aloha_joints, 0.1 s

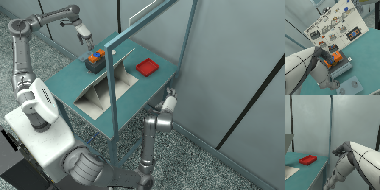R joints 27 24 -3 129 38 -74 41, 644 -167 164, 34 63 -70, 89 2 45, 104, tips 9 -10 133, 25 112 135, 7 113 135, -11 113 131. L joints 90 85 -91 76 144 -78 -80, 606 492 144, 0 0 -100, -13 99 0, 67, tips 12 -9 134, 25 -92 135, 7 -92 135, -11 -44 71. Torso joints 639. Base. Camera -19 -591 1220, 45 39 -80, 70 -71 5
[1.578, 1.478, -1.596, 1.319, 2.506, -1.367, -1.401, 0.64, 0.012, -0.009, 0.134, 0.025, -0.092, 0.135, 0.007, -0.092, 0.135, -0.011, -0.044, 0.071, 0.468, 0.412, -0.045, 2.256, 0.669, -1.286, 0.716, 1.00, 0.009, -0.010, 0.133, 0.025, 0.112, 0.135, 0.007, 0.113, 0.135, -0.011, 0.113, 0.131, 0.639, 0.000, 0.000, 0.000]

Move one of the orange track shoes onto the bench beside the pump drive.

[1.622, 1.508, -1.596, 1.492, 2.490, -1.280, -1.277, 0.65, 0.012, -0.009, 0.134, 0.025, -0.091, 0.135, 0.007, -0.093, 0.135, -0.011, -0.043, 0.070, 0.467, 0.411, -0.045, 2.255, 0.667, -1.285, 0.715, 1.00, 0.009, -0.010, 0.133, 0.025, 0.112, 0.135, 0.007, 0.113, 0.135, -0.011, 0.113, 0.131, 0.640, 0.000, 0.000, 0.000]
